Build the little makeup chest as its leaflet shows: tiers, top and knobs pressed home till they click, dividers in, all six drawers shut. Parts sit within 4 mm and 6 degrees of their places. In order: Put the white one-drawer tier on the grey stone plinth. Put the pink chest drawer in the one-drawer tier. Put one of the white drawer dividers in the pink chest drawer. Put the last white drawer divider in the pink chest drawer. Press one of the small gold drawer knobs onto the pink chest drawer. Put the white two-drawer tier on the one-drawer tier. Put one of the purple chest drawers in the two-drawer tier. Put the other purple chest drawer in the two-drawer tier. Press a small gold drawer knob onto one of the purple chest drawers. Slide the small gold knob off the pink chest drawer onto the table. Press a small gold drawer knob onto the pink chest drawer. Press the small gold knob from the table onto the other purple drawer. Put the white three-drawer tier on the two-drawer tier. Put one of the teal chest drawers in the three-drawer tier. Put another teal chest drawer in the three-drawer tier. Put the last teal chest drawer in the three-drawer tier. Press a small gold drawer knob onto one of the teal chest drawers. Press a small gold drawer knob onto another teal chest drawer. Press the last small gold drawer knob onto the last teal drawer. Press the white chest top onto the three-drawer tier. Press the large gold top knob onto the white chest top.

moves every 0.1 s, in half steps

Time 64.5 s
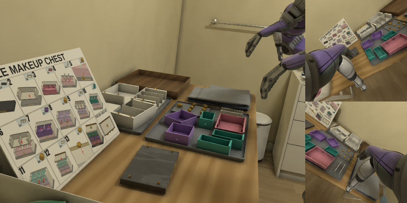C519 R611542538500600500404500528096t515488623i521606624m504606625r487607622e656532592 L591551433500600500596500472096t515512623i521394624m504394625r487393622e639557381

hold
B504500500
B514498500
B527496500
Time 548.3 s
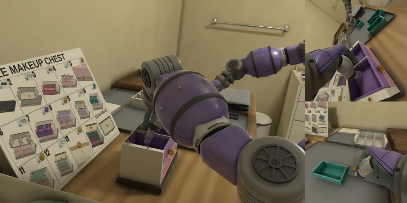C519 R558601534487584447404503529002t515535624i516559625m507544566r490541558e651532527 L507584429475597506476500403030t515476625i521431625m504431625r487430622e548557344

R500496500i501492497m500500497r500501498
R500494500t501509498i501493498m500501498
R500492500r500501499
R502490500t501508498
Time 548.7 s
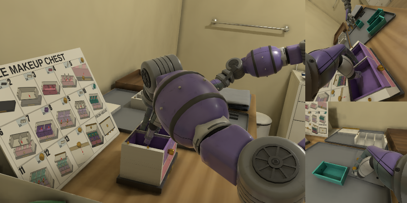C519 R558600534487584447404503529002t515535625i516560626m507544564r490542556e651532527 L507584429475597506476500403030t515476625i521431625m504431625r487430622e548557344

R502484500
R500478500t501507498
R500468502r500500501
R500464502
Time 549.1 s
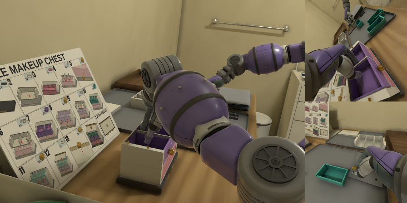C519 R558595534487584447404503529002t515535625i516560626m507545563r490542556e653531526 L507584429475597506476500403030t515476625i521431625m504431625r487430622e548557344

R500470500
R500480498
R500490500
hold
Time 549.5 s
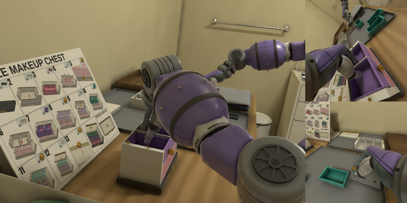C519 R559590534487584447404503529002t515535625i516560626m507545563r490542557e654530526 L507584429475597506476500403030t515476625i521431625m504431625r487430622e548557344

hold
hold
hold
R495496485505494503500
R492492465510490509500
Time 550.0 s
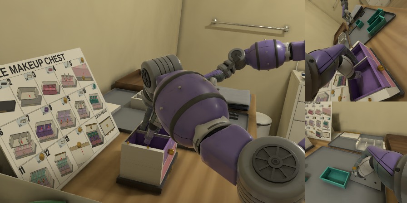C519 R558590532487585449404501526002t515535625i516560626m507545563r490542557e654530526 L507584429475597506476500403030t515476625i521431625m504431625r487430622e548557344

R487490448518484512500
R485490439522480513500
R484488435524478514500
R484486435523478516500
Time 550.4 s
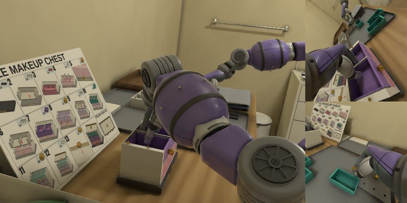C519 R554588519485591462401488511002t515535625i516560626m507545563r490542557e657530526 L507584429475597506476500403030t515476625i521431625m504431625r487430622e548557344

R483486432523478516500
R483488430521478515500
R485490433521478515500
R488492436523478516500
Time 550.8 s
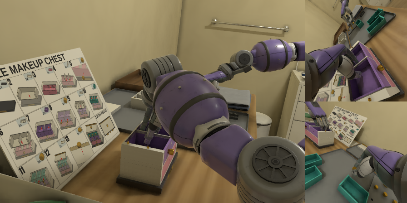C519 R551585505480595475403477492002t515535625i516560626m507545563r490542557e656530526 L507584429475597506476500403030t515476625i521431625m504431625r487430622e548557344

R489492434523478516500
R489492434524478514500e481492502
R488496436524478514500
R490498438523478516500
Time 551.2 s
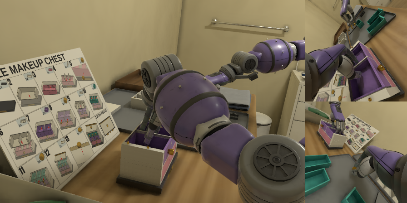C519 R548584492472595488409470472002t515535625i516560626m507545563r490542557e653529526 L507584429475597506476500403030t515476625i521431625m504431625r487430622e548556344

R492502439521478515500
R490500438524478514500
R490502438524478514500e463500500
R488504438523478516500
